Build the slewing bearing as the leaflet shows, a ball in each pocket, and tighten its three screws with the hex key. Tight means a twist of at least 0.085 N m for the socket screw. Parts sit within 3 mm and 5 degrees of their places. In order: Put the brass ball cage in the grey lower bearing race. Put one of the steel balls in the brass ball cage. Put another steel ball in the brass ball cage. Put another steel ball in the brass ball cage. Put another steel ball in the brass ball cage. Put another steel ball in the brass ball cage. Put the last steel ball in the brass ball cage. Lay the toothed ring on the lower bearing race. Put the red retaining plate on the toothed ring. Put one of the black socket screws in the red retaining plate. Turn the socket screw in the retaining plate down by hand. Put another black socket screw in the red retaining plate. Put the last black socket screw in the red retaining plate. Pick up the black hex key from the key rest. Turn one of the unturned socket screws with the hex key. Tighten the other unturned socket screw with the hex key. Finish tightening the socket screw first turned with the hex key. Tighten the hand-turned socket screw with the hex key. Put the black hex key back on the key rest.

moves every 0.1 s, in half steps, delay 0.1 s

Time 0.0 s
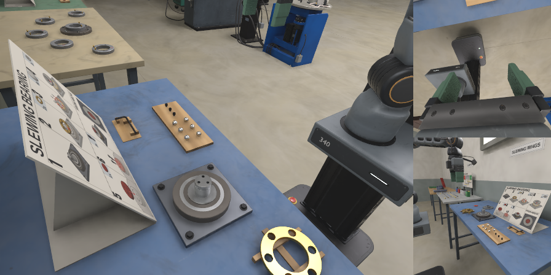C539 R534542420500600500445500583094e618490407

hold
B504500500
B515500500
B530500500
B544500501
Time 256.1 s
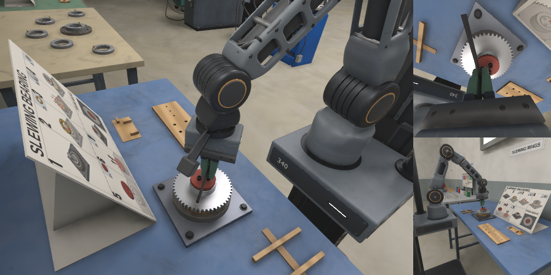C539 R506596339500600500403500525005e566494367

hold
R500504502
R500506500
hold
hold
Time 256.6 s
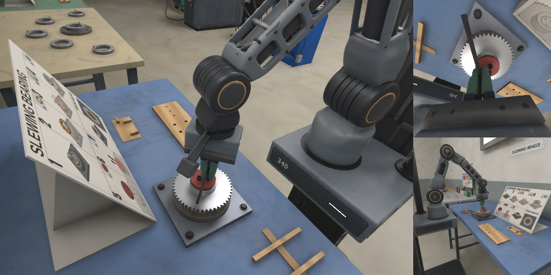C539 R505597339500600500403500525005e565494367

hold
hold
R500502500
R500504500
R500506500
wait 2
R500508500500512500500
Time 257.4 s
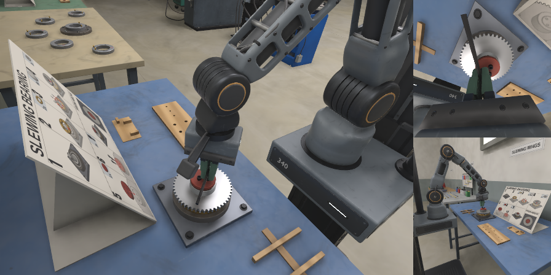C539 R505598339500600500403500525005e565494367

R500508500500532500500
R500506500500550500500
R500506500500556500500
R500508502498556500500
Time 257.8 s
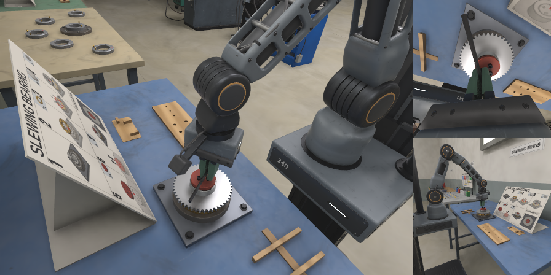C539 R505598339500600500410500544005e565494367

R500508502498556500500
R500506500500556498500
R500506500502556498500
R500508500500556500500
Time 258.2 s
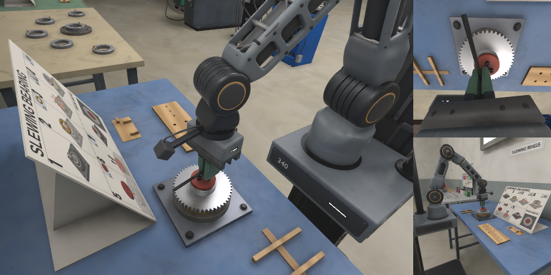C539 R505598339500600499434500575005e565494367

R500508500500556500500
R500508500500556500500
R500506500500556500500
R500508500500556500500
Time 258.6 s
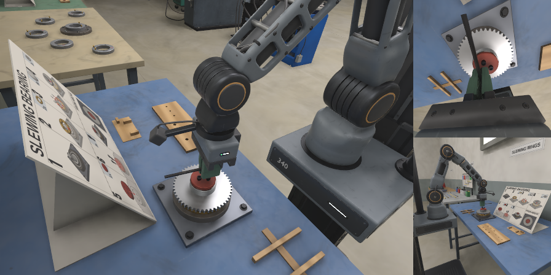C539 R505598339500600500469500595005e565494367

R500508500500556500500
R500506500500556500500
R500508500500556500500
R500508500500556498500
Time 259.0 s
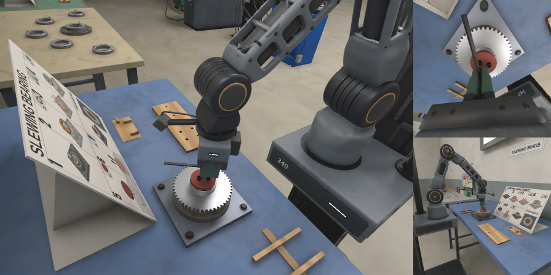C539 R505598339499600500509500600005e565494367

R500508500500556500500
R500506500500556500500
R500508500500556500500
R500508500500556500500
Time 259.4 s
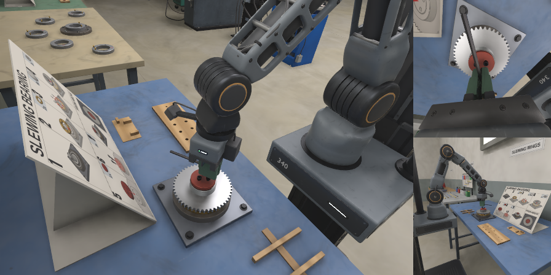C539 R505598339499600500547500588005e565494367

R500508500500556500500
R500506502498556500500
R500508502498556500500
R500508500500556500500
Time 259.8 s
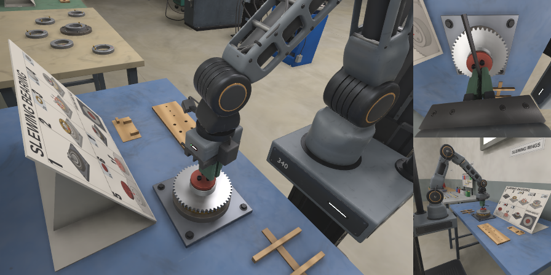C539 R505598339499600500577501563005e565494367

R500508500502556498500
R500506500500556498500
R500508500500556500500
R500508500500556500500
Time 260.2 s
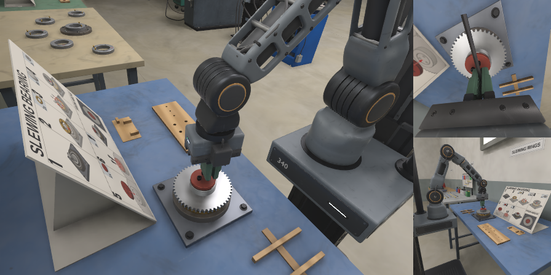C539 R506598339500600500596500528005e565494367

R500508500500556500500
R500506500500556500500
R500508502500558500500
R500502502500542500500
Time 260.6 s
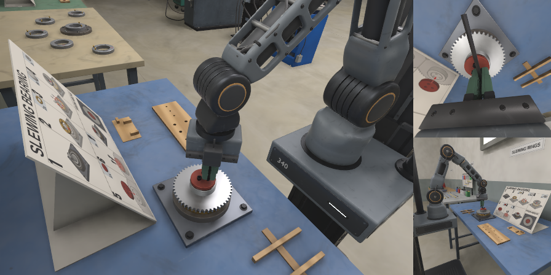C539 R506598339499600500599501489005e565494367

R502498502
R502498502500498500500
R502498502500492500500
R500496500500492500500
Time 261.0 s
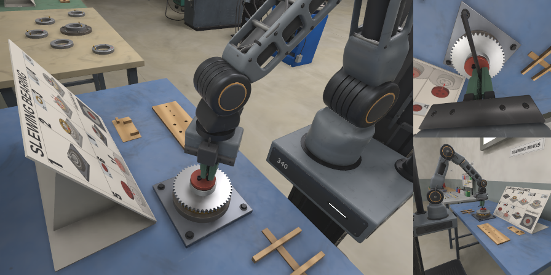C539 R506598339499600500596501472005e565494367

R500494500
R500492500
R500494500
R500496500
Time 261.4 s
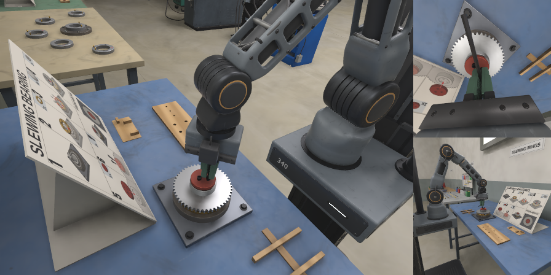C539 R506597339499600500597501475005e566494367

hold
hold
hold
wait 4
R500500500502480500500
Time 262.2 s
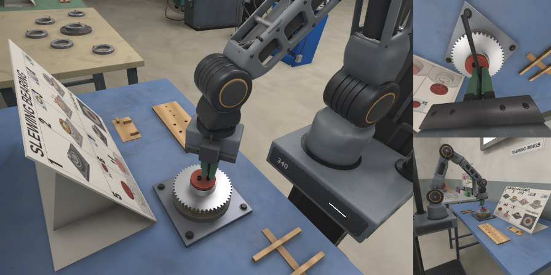C539 R506596339499600500597501475005e566494367

R500500500502446500500
R500500500500422500500
R500500500500414500500
R500500502500412500500
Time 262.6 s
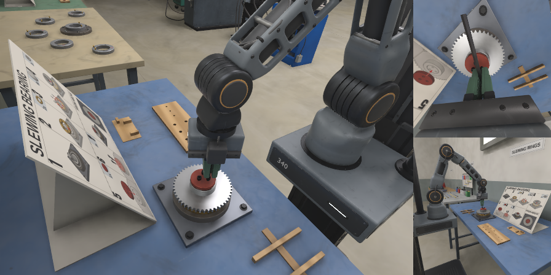C539 R506596339499600500599501516005e566494367

R500500500500412498500
R500500500500412498500
R500500500500412500500
R500500500500412500500
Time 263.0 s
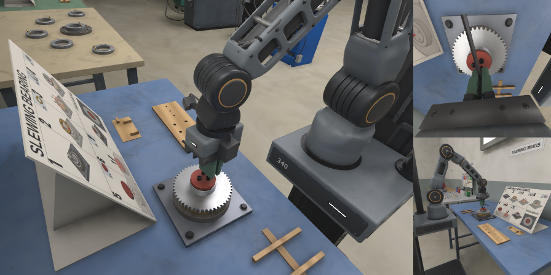C539 R506596339500600500570500572005e566494367

R500500500500412500500
R500500500500412500500
R500500500500412500500
R500498500500412500500
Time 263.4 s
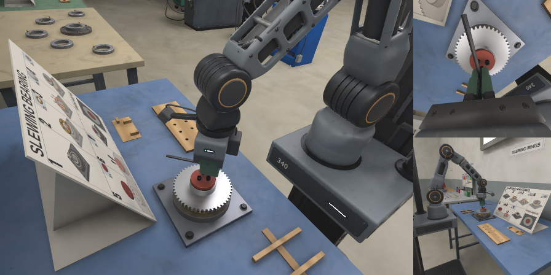C539 R506596339500600500513501599005e566494368

R500500500500412500500
R498500500500412500500
R500500500502412500500
R500500500502410500500
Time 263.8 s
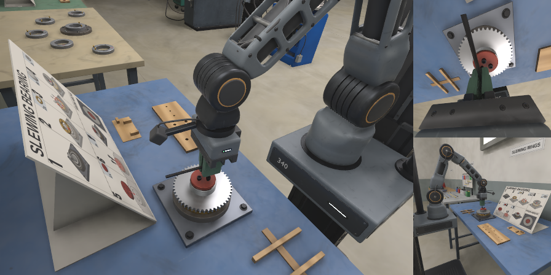C539 R505596339500600500452500588005e566494368

R500500500500410500500
R500500500500412500500
R500500500500412500500
R500500500500430500500
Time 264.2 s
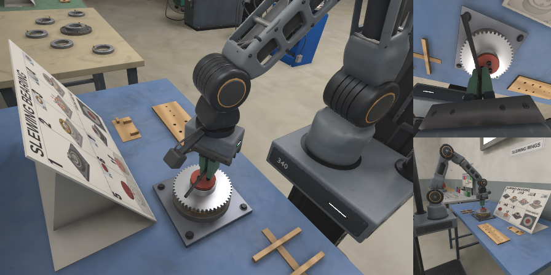C539 R506596339500600500409500541005e566494367

R500500500500466500500
hold
hold
R500498500500500500500
hold
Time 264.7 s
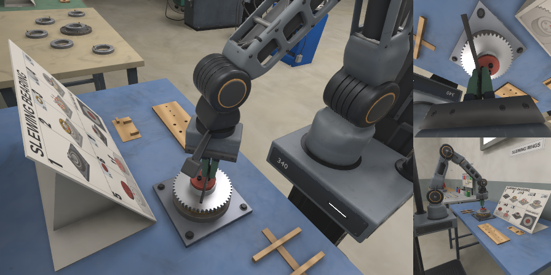C539 R506596339500600500402500519005e566494367

R500500500
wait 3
R500502500
R500504500
R500506500
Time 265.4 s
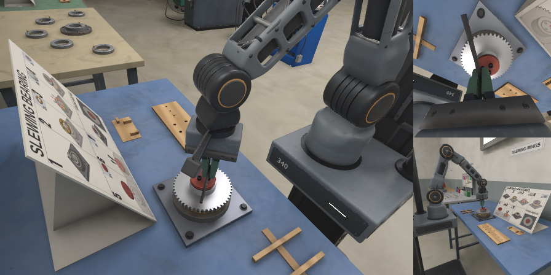C539 R506596339500600500402500518005e566494367

R498506500
hold
R500504500
hold
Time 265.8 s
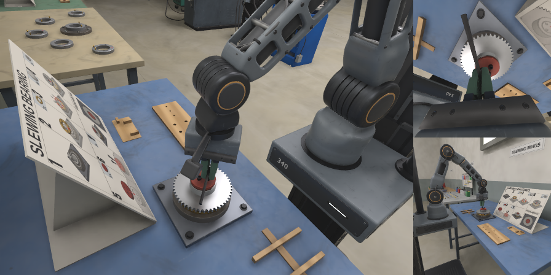C539 R505597339500600500402500518005e565494367

R500506500
hold
R500504500
hold
R500502500
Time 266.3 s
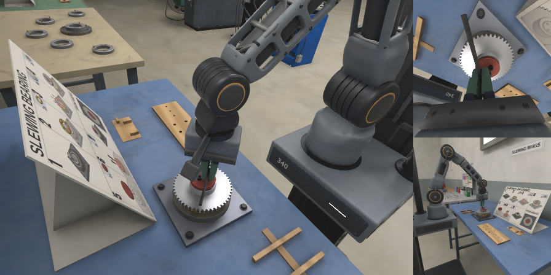C539 R505598339500600500402500518005e565494367

R500504500
R500508500
hold
R500508500500510500500
R500508500500532500500
R500508500500550500500
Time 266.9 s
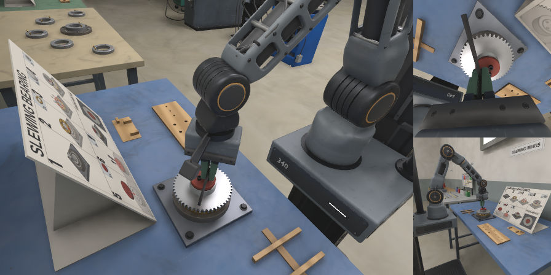C539 R505598339500600500403500524005e565494367

R500508500500556500500
R500506500500556500500
R500506500500556500500
R500508500500556500500
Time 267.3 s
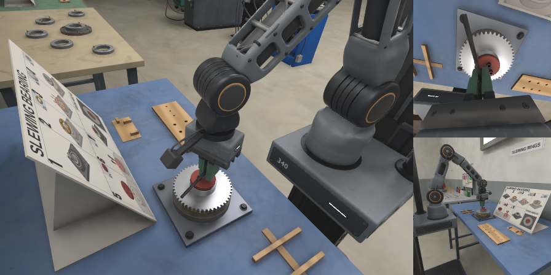C539 R505598339500600500419500559005e565494367

R500508500498556500500
R500508500498556500500
R500506500500556498500
R500506500500556498500
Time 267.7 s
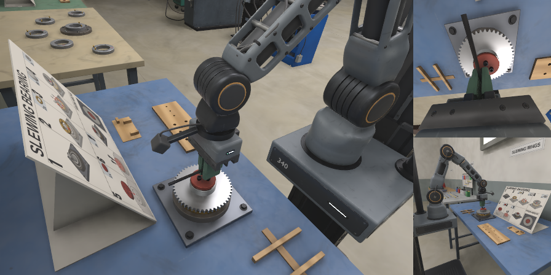C539 R505598339499600499449500586005e565494367

R500508500500556500500
R500508500500556500500
R502508500500556500500
R502508500500556500500
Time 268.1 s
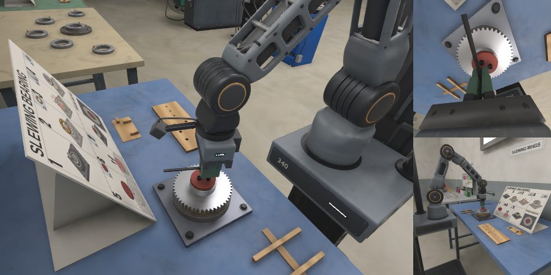C539 R505598339499600500486500599005e565494367

R502508500500556500500
R500506500500556498500
R500508500500556498500
R500508500500556500500
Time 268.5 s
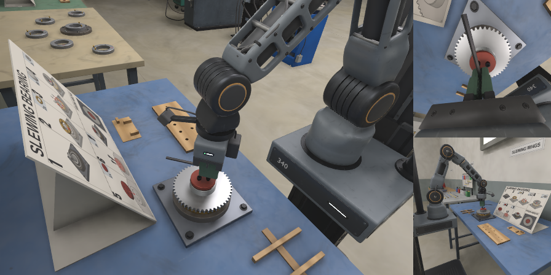C539 R505598339499600500526500596005e565494367

R500508500500556500500
R500508500500556500500
R500508500500556500500
R500508500500556500500
